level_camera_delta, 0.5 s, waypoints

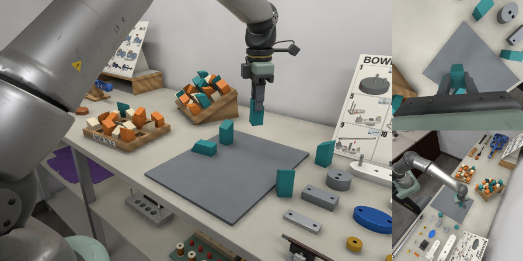R 161 251 727, 0 100 0, 6 0 -100, 31. Base. Camera 406, -2 41 91, 100 4 0

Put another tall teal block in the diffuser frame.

R310478551500448500470 B500500500
